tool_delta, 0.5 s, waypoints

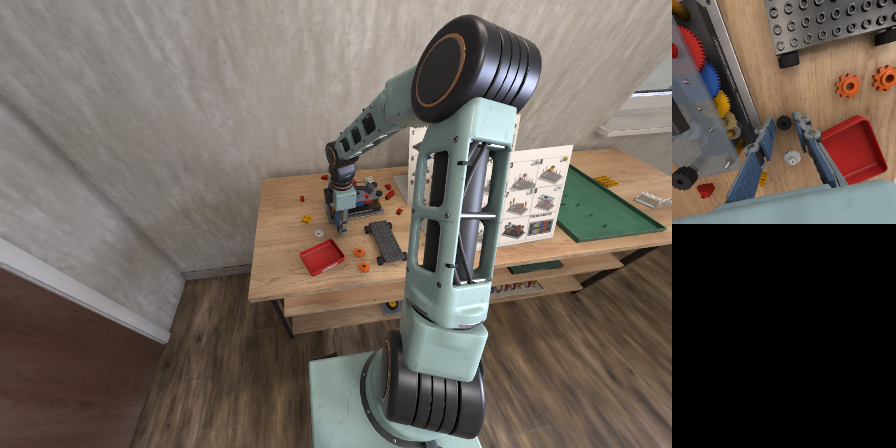R 17 579 513, 0 100 0, 26 0 -97, 33. Base. Head -8 48. Camera 604, 0 74 67, 100 0 0

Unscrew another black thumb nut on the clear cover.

R499500479500500511500 E501499
